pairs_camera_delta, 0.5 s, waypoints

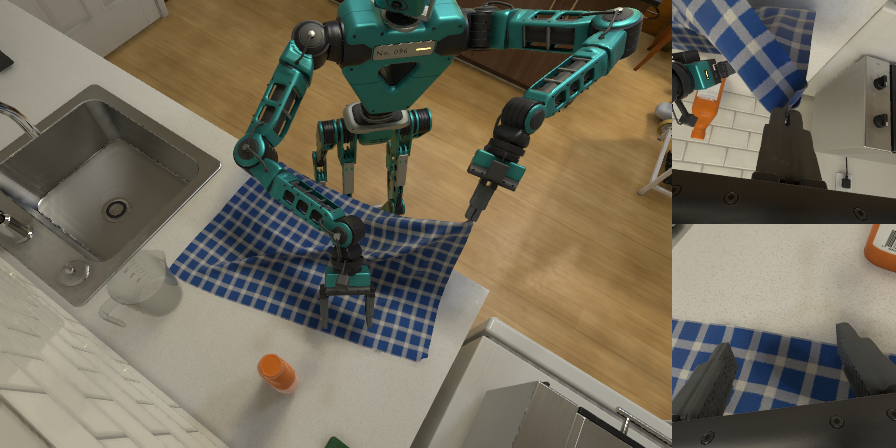R 24 216 882, 0 96 27, -100 2 -6, 88. L 281 -21 807, -36 89 28, 89 41 -17, 2. Camera 933, 4 -45 -89

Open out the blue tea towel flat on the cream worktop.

R: position x=+1 y=+6 z=+19 rotation rx=-0.6 ry=-0.2 rz=-0.8 | L: position x=+0 y=+1 z=+1 grip=+2
